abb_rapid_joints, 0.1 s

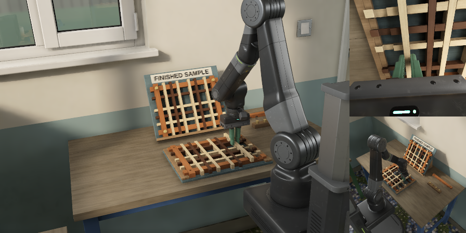R joints -17 27 113 0 40 -163, 410 39 841, 0 0 -100, 0 100 0, 11. Torso joints 389. Base. Camera -788 621 1481, 90 -25 -36, -29 -95 -6
MoveAbsJ [-17.0,27.5,112.8,0.0,39.8,-163.2], vmax, fine, tool0;
g_MoveTo 11.3;
Set_torso [389.2];
Set_base [0.0,0.0,0.0];

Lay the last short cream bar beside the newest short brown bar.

MoveAbsJ [-16.9,28.0,113.0,0.0,39.0,-163.3], vmax, fine, tool0;
g_MoveTo 0.3;
Set_base [0.1,0.1,0.0];
